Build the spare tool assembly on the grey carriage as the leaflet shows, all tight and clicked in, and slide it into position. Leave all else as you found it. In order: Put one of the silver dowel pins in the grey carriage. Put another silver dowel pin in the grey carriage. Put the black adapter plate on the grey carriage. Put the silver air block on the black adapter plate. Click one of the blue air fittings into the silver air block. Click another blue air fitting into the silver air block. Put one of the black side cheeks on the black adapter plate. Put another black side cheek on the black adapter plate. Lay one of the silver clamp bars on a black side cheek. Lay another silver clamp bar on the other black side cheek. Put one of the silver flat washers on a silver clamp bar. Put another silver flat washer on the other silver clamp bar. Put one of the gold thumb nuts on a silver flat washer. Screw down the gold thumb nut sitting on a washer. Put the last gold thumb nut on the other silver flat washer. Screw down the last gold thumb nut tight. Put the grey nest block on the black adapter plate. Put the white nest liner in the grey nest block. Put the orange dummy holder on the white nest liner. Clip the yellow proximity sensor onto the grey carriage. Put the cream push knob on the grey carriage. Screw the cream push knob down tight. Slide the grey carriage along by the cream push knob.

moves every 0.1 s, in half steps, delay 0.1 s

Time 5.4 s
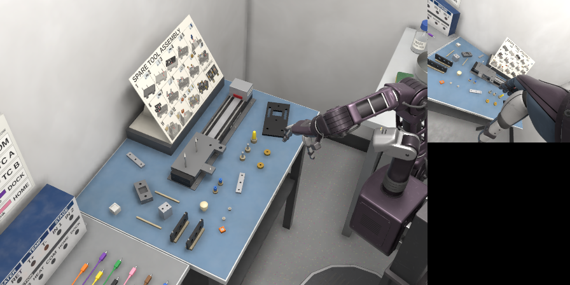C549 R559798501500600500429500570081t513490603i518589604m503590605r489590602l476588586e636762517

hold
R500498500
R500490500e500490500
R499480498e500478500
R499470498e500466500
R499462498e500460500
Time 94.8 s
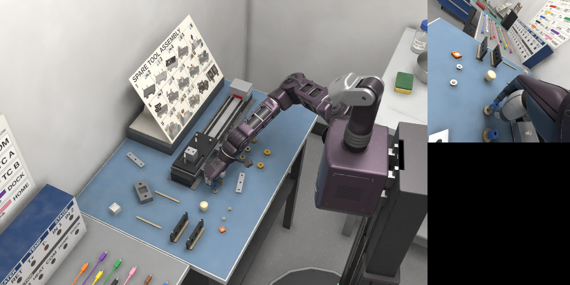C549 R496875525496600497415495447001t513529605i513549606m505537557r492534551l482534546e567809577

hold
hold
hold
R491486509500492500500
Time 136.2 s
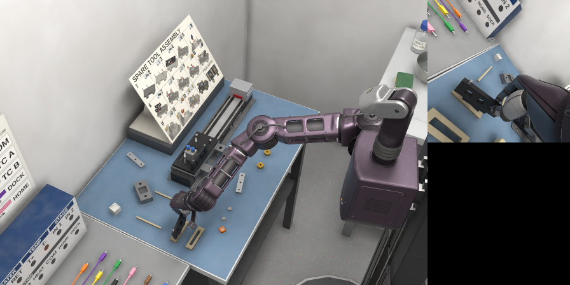C549 R470867490508598517411500546000t512532604i514547606m505537555r492533549l482534544e534795513

hold
R503498500
R503486518
R501472539500502503500t503519492m500501499r500501499
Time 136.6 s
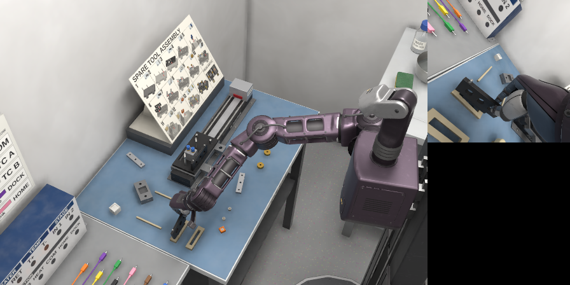C549 R470866492508598517411500546000t512532604i514546605m506537553r492534548l482535543e534794514

R502458563
R503450575501504502500
R503444585502504503500e516454568
R504442586e521450569
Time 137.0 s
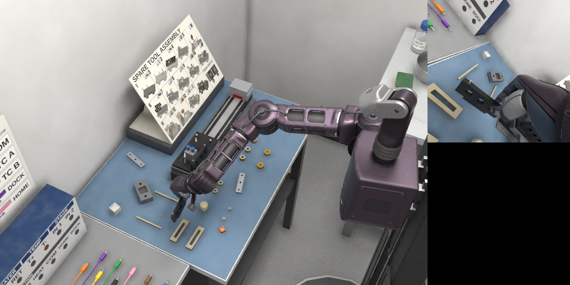C549 R470858506507598517412498548000t512532604i514546605m506538553r492535547l482535543e536787527

R505440591502504503500
R504440589
R504440589502504503500
R504442589
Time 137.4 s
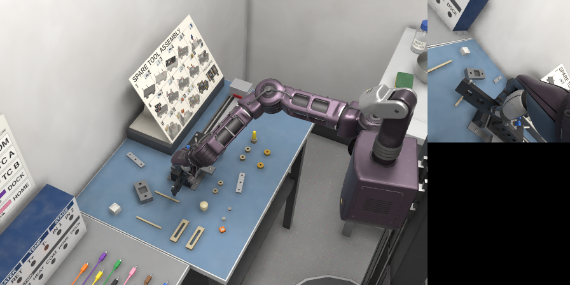C549 R470846524505598518413495550000t512532604i514546605m506538553r492535547l482535543e542779540

R504448592502504503500e534468549
R503454595502504503500e533474545
R503468598502504503500e537484543
R506486598502504503500e529496536
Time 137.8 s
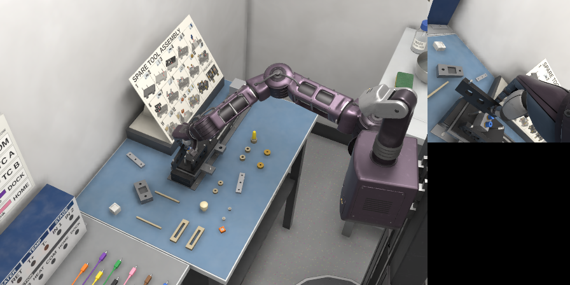C549 R471837544503598519415493551000t512532604i514546605m506538553r492535547l482535543e549774549

R504516586502504503500
R503542568
R503560540502502503500
R501560522
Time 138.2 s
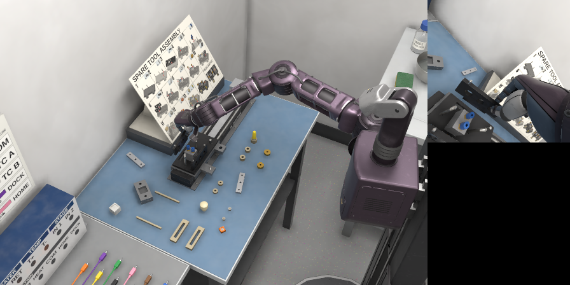C549 R471844559502598520416491553000t512532604i514546605m506538553r492535547l482535543e552779553

R502552506502502503500
R504540502
R503524498
Rt505519492i504480491r499501499
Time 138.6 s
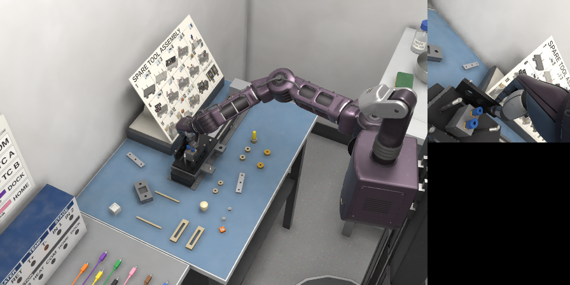C549 R471853560501598521416490554000t512532604i514546605m506538553r492535547l482535543e551784552

R500498497
hold
hold
hold
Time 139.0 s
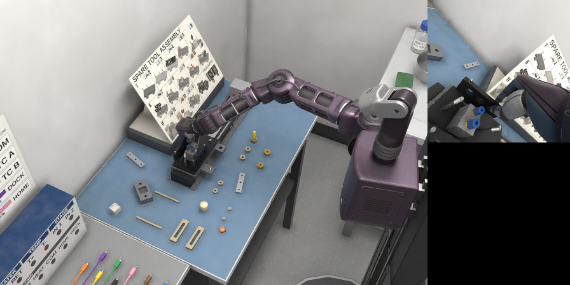C549 R471853560501598521416490554000t513531604i514546606m506538552r491536547l482535543e551785552

hold
R502500499500498500500
R502504499499496498500
R501508502498494497500
R501508502498496497500
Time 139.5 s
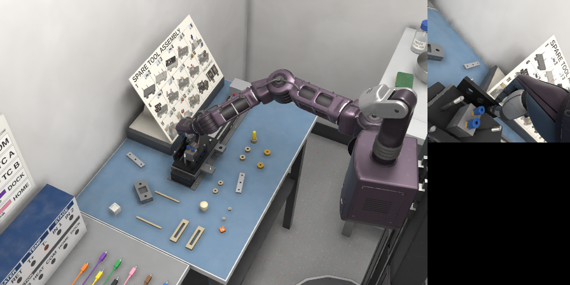C549 R471854560502598520415491552000t513531604i514546606m506538552r491536547l482535543e551785552

R502508499
R500508497
R499508498
R502504499
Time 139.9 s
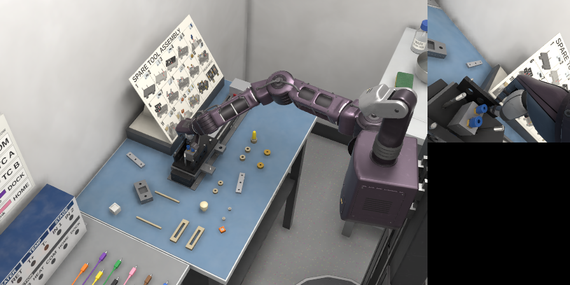C549 R471857561503598520415492551000t513531604i514546606m506538552r491536547l482535543e551787551

R506502495
hold
R503500498
R498500497
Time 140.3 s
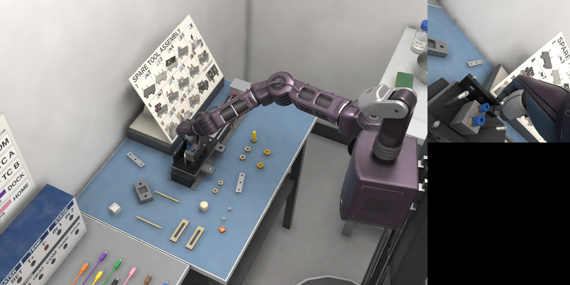C549 R471857560502598519415492551000t514531604i514546606m506538552r491536547l482535543e551787551

R497500492
R500502493t502519492i504480490
R502506496
R503506500
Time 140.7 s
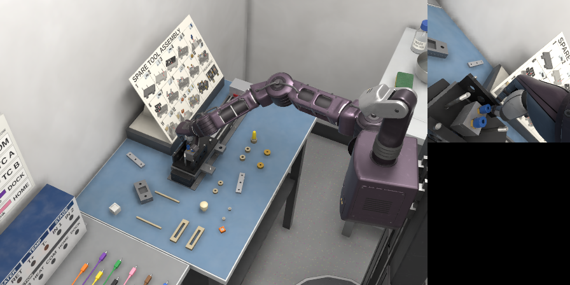C549 R471858560503598519415492551000t513531604i514546605m506538552r491536547l482535543e550788550

R504506502
R505510504
R504512505
R502506503
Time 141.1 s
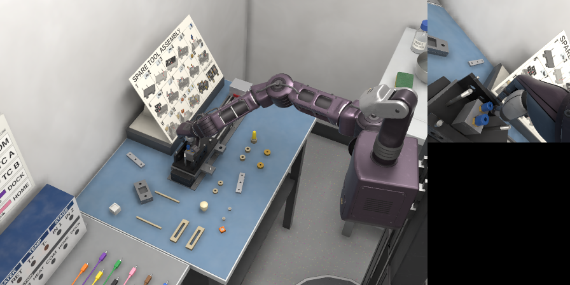C549 R471860561503598519415492551000t513531604i514546605m506538552r491536547l482535543e551789551

hold
R503504500
hold
R502498499
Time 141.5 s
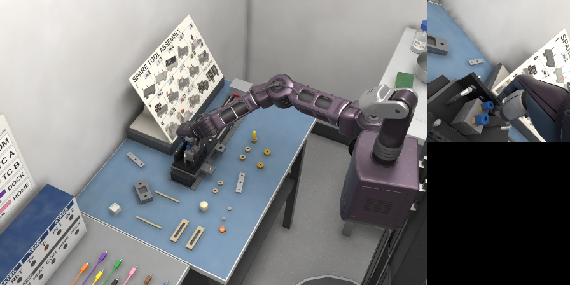C549 R471860561502598519415492551000t513531604i514546605m506538552r491536547l482535543e551789551

hold
hold
hold
hold
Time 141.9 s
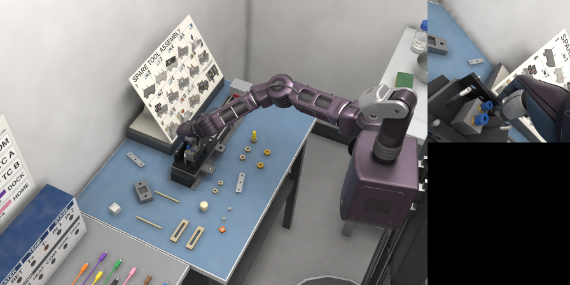C549 R471860561502598519415492551000t513531604i514546605m506538552r491536547l482535543e551789551

R500500497
hold
R502496496
R502490496
R499476496
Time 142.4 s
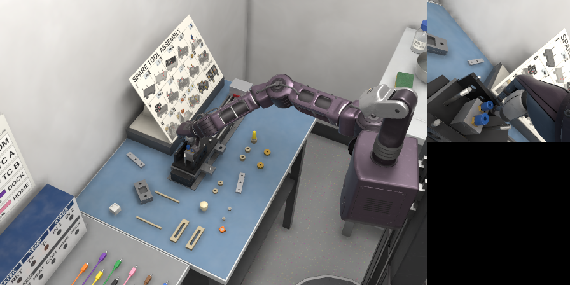C549 R471859561503598519415492551000t513531604i514546605m506538552r491536547l482535543e551788551

R498460494
R500464493500498500500
R501480494
hold
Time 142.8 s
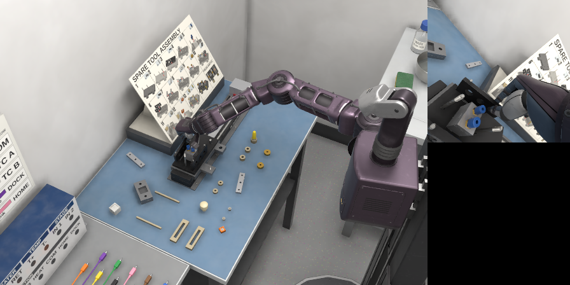C549 R471854560502598519414492551000t512531604i514546605m506538552r491536547l482535543e552785552

hold
hold
hold
hold
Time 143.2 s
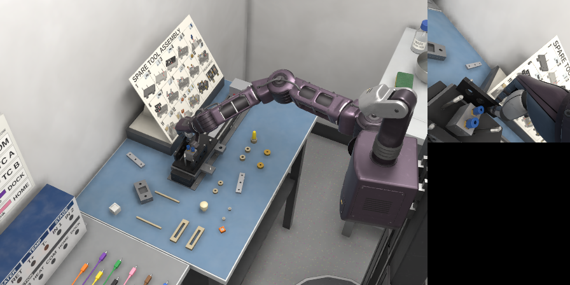C549 R471854560502598519414492551000t512531604i514546605m506538552r491536547l482535543e551785552

hold
hold
R502502499499500498500
R503506500499500496500
R503508500499500496500
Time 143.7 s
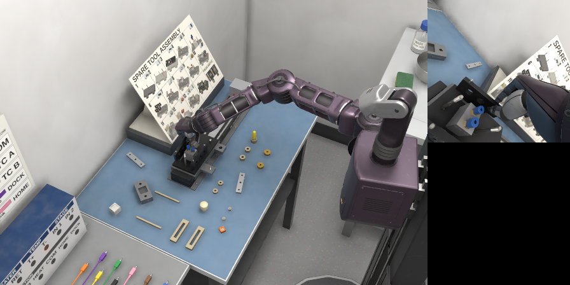C549 R471854560503598519414493551000t512531604i514546605m506538552r491536547l482535543e551786552

R502506499
R500506497
R499508498
R502506499
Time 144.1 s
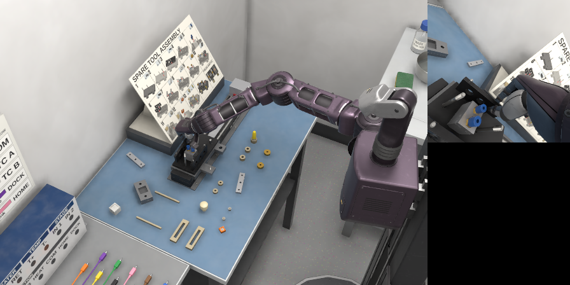C549 R471856561505598519414495551000t512531604i514546605m506538552r491536547l482535543e551787551

R505504496
hold
R503500498
R500498497
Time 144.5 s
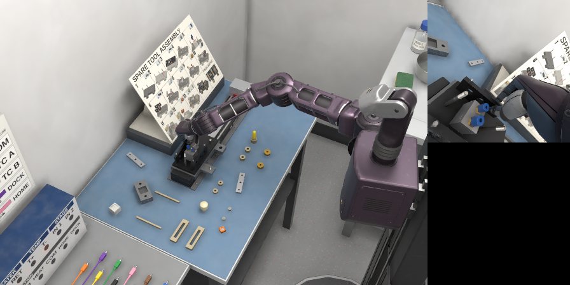C549 R471857561505598519414495551000t513531604i514546605m506538552r491536547l482535543e551787551

R497500492
R497502492
R500504497
R503504500
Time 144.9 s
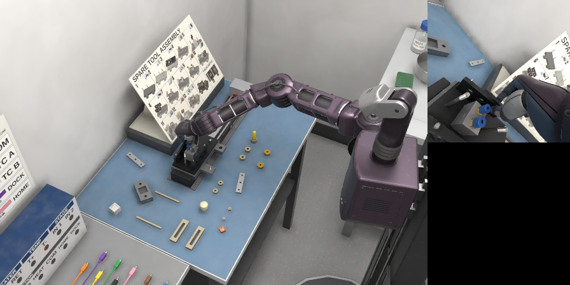C549 R470858560505598519414495551000t512531604i514546605m506538552r491536547l482535543e550788550

R504506502
R504506502
R504508502
R504508502t504520492i504481491
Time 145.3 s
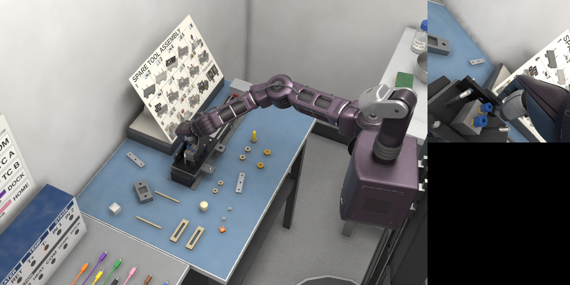C549 R471860561505598519414495551000t512531604i514546605m506538552r491536547l482535543e550789550

hold
R503500498
hold
hold
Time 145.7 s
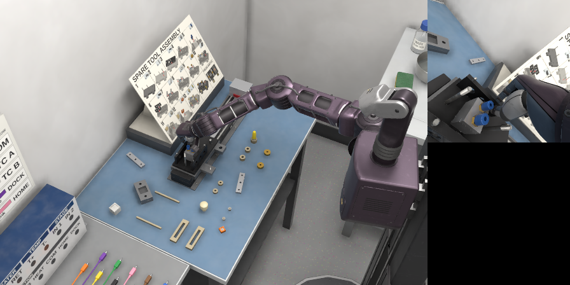C549 R471860561505598519414494551000t513531604i514546605m506538552r491536547l482535543e551790550

Rt504518493i504483492
Rt502508497i502492497
Rt500499500i500501500
Rt500497500i500502500
R502500499t500495500i499504500
Rt500494500i499506499m500500502r500499502l500499502
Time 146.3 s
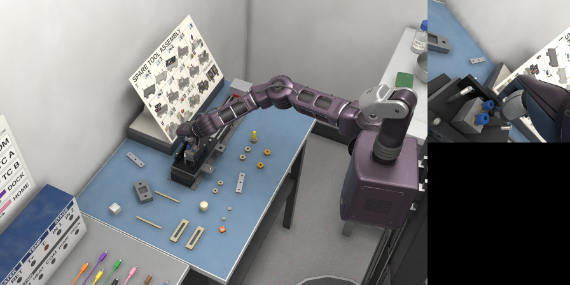C549 R471861561505598519414495551002t513529604i514548606m506538552r491536547l482535543e551790550

Rt500496500m500499506r500498505l500499503
Rm500499504r500499504
Rm500499505r501498503l501498503
Rm500501503r500500504l501499503
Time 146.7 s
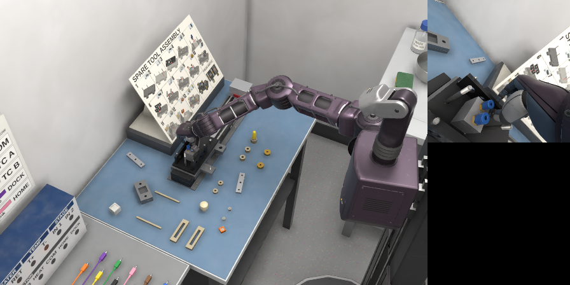C549 R471861561505598519414495551008t513525604i513554605m506537557r491534551l482533546e551790550

hold
Rm500500502r500501503
Rl500500501
R502494499r500500501l500500501
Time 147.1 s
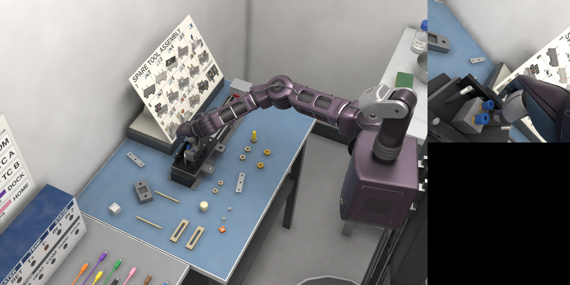C549 R471861561505598519414495551009t513524604i513554605m506537561r492534555l482533549e551790550

R502486499t500501500m499500501
R502470496m499500501
R502456496
R502460499m500500501e503470508
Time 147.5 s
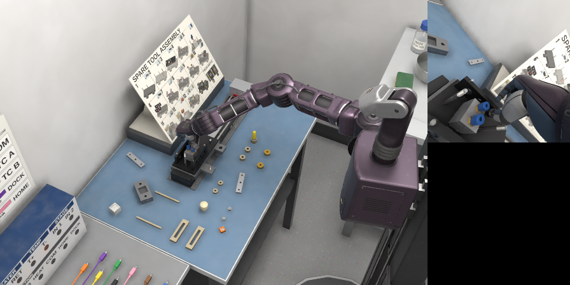C549 R471856561505598519414494551008t513525604i513554605m505537561r492534555l482533550e551787552

R502478499e500484503
hold
hold
hold
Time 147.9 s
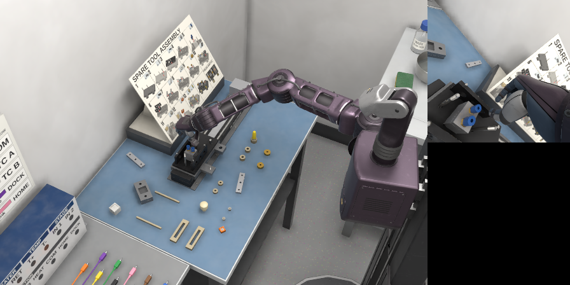C549 R471853561505598519414495551008t513525604i513554605m505537562r492534555l482533550e551785552

hold
Ri500500501
Rt500494501i500507502m500500506
Rt500483502i501517502m499507523
Rt500472501i503526501m498528539
Rt500470498i505526498m499546535
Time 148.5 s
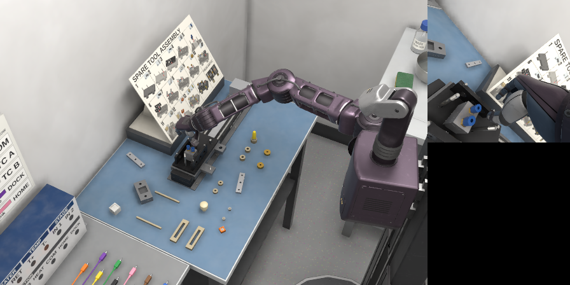C549 R471853561505598519414495551034t513510606i514571607m504543586r492534555l482533550e551785552

Ri505518497m501544520
Ri505509497m502529504
hold
hold
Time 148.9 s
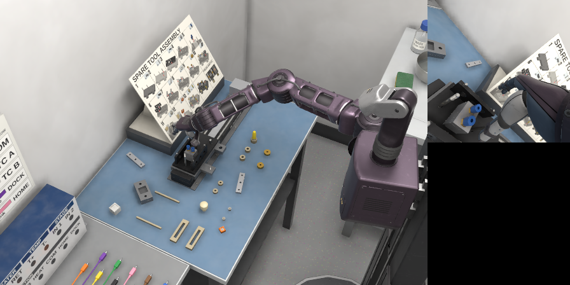C549 R471853561505598519414495551081t512490603i520587605m505588605r492534555l482533550e551785552

R511476492498498501500t500507501i500492500m500491500
R524458485496494501500t500511501i500489500m500487500
R551456472494490502500t500515501m500488500
R577474456493488500500t500512500i500490499m500488500
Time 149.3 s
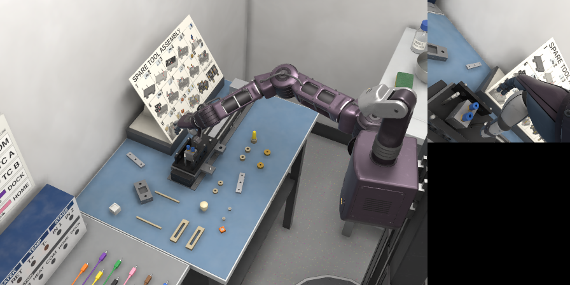C549 R476848559503599517412495548063t513500605i520576605m505577605r492534555l482533550e556781557

R597496443491486502500t500511500i500488500m500488500e564484552
R607514436490484500500t500512500i500488500m500488500e569492549
R611530435490484500500t500504500i500499500m500499500e565506541
R608540435490484500500t501511499i500497500m500497499r500500499l501500499
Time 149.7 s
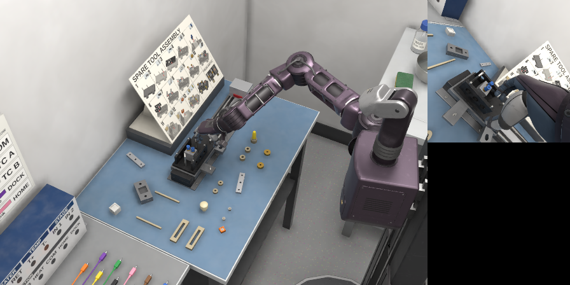C549 R498850545500599511407496537040t513513605i520566605m505566605r492534555l482533550e570779567

R600552440490484500500t500503500i500497500m500497500r500500501l501500500
R591564445490484497500t499500500i500498500m500498500r500500501
R574574455490486497500t500506499i500496500m500496500r500500499
R555576467492488499500t500500499i500499500m501500500r500500499
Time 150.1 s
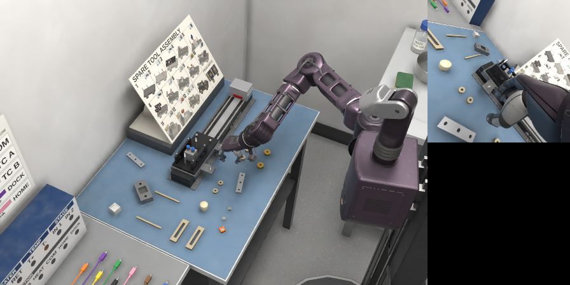C549 R514861536500600505404498529033t512517604i520563605m505563605r492534556l483533550e578786571

R536574478493490500500t501508498i500496499m500496499e509534498
R522568486494492499500t500497500i500501500m500500501r500500501
R511556492494492499500t500497501i500501500
R506546495
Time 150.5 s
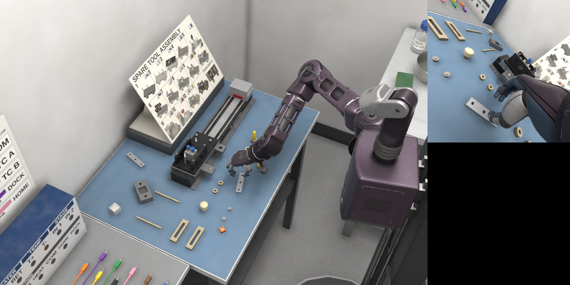C549 R519876533500600500402500522031t513518604i520561605m505562606r492534556l483533550e579793570

R503526498498496501500
R500508497500498500500m500500499
hold
hold
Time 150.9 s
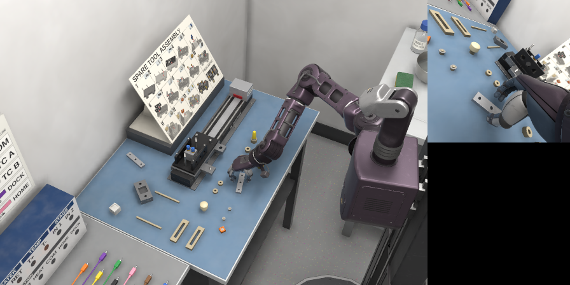C549 R519878533500600500402500521033t513516604i520562605m505562605r492534556l483533550e579795569

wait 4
R499500498
hold
hold
hold
R502508499
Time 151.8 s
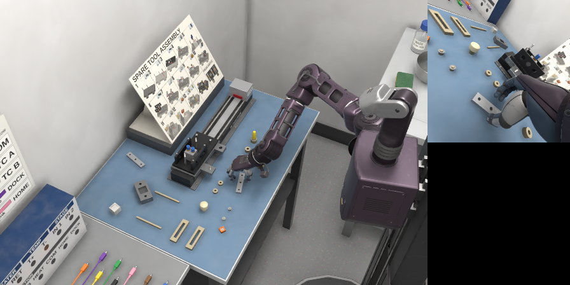C549 R519878533500600500402500521033t513516604i520562605m505562605r492534556l483533550e578795569

R502518499500498500500
R502520499
R500516500
R499510498
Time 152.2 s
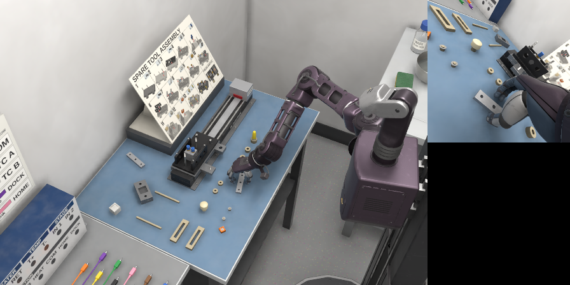C549 R519882533500600500402500520033t513516604i520562605m505562605r492534556l483533550e578797569

R500506497
hold
hold
hold
Rt500512500i500489500m500489500
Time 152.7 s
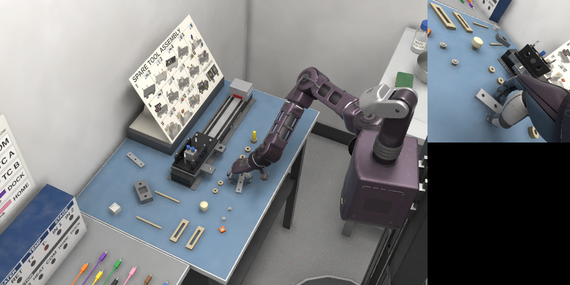C549 R519883533500600500402500520033t513516604i520562605m505562605r492534556l483533550e578797569

hold
Rt500507500i500494500m500494500
Rt500505498i500499499m500499499r500500499
Rt501512496i499496498m500497498r500500497l500500498
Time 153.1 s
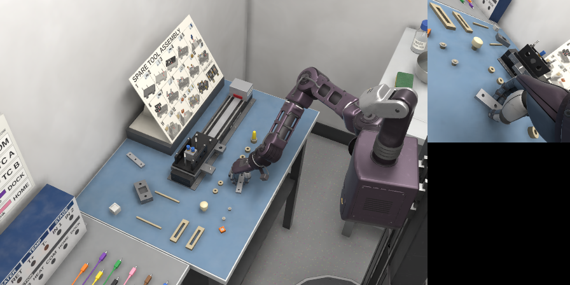C549 R519883533500600500402500520018t513524605i520554605m505554605r492534556l483533550e578797569

Rt502519493i499492497m499493496
R500498497t502517494
R500494497i499490497m499491496r500500498l501500498
R500488497m500491497r500500498
